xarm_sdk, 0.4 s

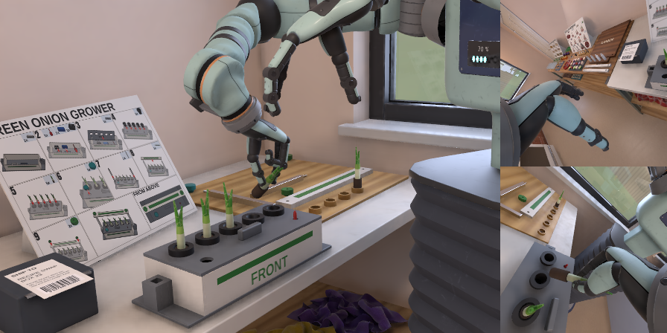R 385 -183 164, 1 -8 -100, -100 -5 0, 1, tips 13 29 104, 14 48 106, 6 37 53. L 458 115 334, 0 0 -100, -100 0 0, 81, tips 13 10 103, 18 -89 104, 3 -90 105. Base. Camera 753 667 421, -36 -90 -25, -92 38 -5
right.set_servo_cartesian([385.3, -182.6, 164.4, -179.8, -4.8, -87.0])
right.set_gripper_position(16)
right.move_thumb(12.9, 28.6, 104.2)
right.move_index(13.5, 47.9, 105.7)
right.move_middle(5.7, 37.4, 53.3)
left.set_servo_cartesian([457.5, 115.4, 334.4, 179.9, -0.1, -90.0])
left.set_gripper_position(850)
left.move_thumb(12.7, 10.3, 103.3)
left.move_index(17.8, -89.0, 104.3)
left.move_middle(3.5, -89.5, 105.2)
base.move(0.0, 0.0, 0.0)

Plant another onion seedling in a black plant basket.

right.set_servo_cartesian([389.6, -201.2, 166.4, -179.9, 9.4, -96.4])
right.set_gripper_position(0)
right.move_thumb(13.9, 39.5, 100.4)
right.move_index(15.3, 37.0, 101.9)
right.move_middle(5.7, 37.4, 53.2)
left.set_servo_cartesian([457.4, 115.1, 334.4, 179.9, 0.0, -90.0])
